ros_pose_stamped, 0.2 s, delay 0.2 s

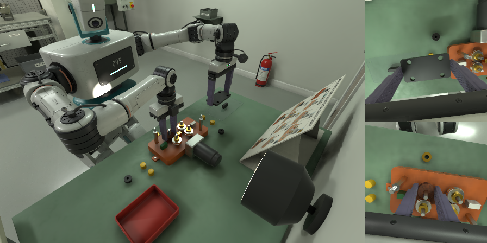R 390 -41 50, 0 -1 -100, 29 96 0, 39. L 522 175 146, 0 0 -100, -29 -96 0, 111. Base. Camera 692 -508 575, -35 69 -64, 89 45 -1
right_pose: {position: {x: 0.3903, y: -0.0412, z: 0.0502}, orientation: {x: 0.146, y: 0.989, z: -0.003, w: 0.001}}
right_gripper: {position: 0.0393}
left_pose: {position: {x: 0.5217, y: 0.1747, z: 0.1460}, orientation: {x: 0.989, y: -0.146, z: 0.003, w: 0.001}}
left_gripper: {position: 0.1115}
base: {forward: 0.0000, left: 0.0000, turn_left: 0.000}

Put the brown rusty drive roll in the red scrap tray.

right_pose: {position: {x: 0.3894, y: -0.0415, z: 0.0568}, orientation: {x: 0.145, y: 0.989, z: -0.003, w: 0.001}}
right_gripper: {position: 0.0015}
left_pose: {position: {x: 0.5216, y: 0.1747, z: 0.1465}, orientation: {x: 0.989, y: -0.146, z: 0.003, w: 0.001}}
left_gripper: {position: 0.1015}
